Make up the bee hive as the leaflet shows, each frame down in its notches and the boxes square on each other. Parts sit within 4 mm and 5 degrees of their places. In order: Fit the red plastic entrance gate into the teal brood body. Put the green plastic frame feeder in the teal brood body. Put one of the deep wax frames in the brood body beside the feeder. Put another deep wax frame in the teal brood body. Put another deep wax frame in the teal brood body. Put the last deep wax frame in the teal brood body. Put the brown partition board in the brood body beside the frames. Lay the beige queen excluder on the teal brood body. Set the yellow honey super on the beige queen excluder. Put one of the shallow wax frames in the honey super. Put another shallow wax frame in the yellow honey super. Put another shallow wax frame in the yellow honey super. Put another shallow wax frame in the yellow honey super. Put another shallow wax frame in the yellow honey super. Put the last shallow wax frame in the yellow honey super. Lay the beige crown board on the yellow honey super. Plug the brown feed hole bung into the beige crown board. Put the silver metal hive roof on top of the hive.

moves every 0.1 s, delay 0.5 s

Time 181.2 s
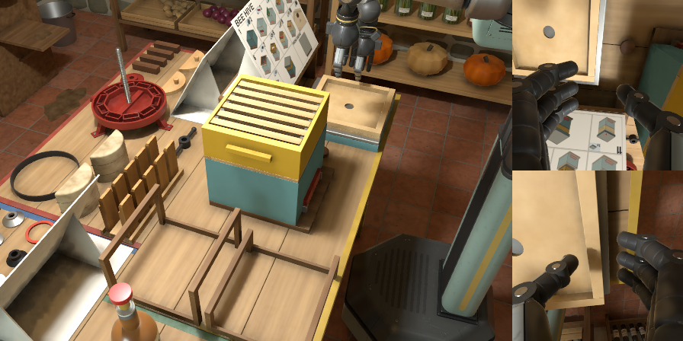C544 R591741629503600506536493593041t500470645i523529646m500529647r477529647e628613658 L564704569502600505462505408042t500530645i523471646m500471646r477471647e543603503

L502529499e512528500
L500514498
hold
hold
hold
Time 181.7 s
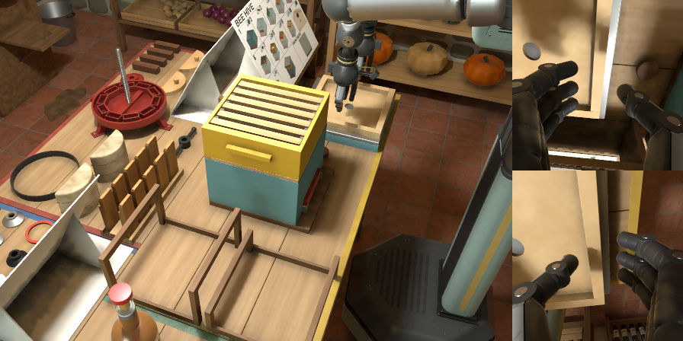C544 R591741629503600506536493593041t500470645i523529646m500529647r477529647e628613658 L569736573503600505462506407042t500530645i523471646m500471646r477471647e552625509

hold
hold
hold
hold
hold
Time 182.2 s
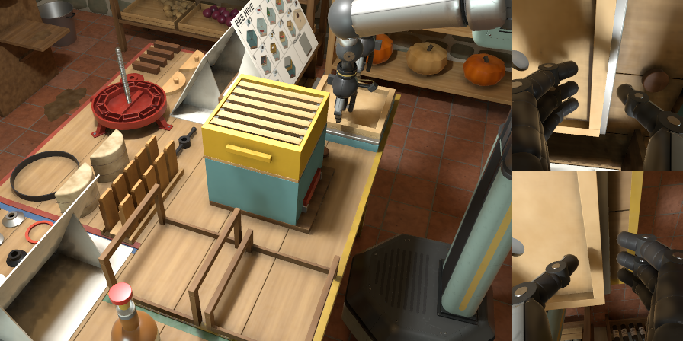C544 R591741629503600506535493593041t500470645i523529646m500529647r477529647e628613658 L569742573502600506462506408042t500530645i523471646m500471646r477471647e553628508

R501506499 L500506498
R500513498 L501513498
R500517498500500501500 L501517498e508516499
R500517498t500501500i500499500m500498500r500498500 L501517498501500500500t500498500i500501500m500501500r500502500e508519496
R501515499t500505500i500496500m500495500r500495500 L501515497t500495500i500505500m500505500r500505500
R501511499t500508500i500492500m500491500r500492500 L501511498t500492500i500508500m500508500r500508500
R501506499t500511500i500490500m500489500r500490500 L501506499t500489500i500510500m500511500r500510500
R501502499t500512500i500489500m500489500r500489500 L501502499t500488500i500511500m500511500r500511500
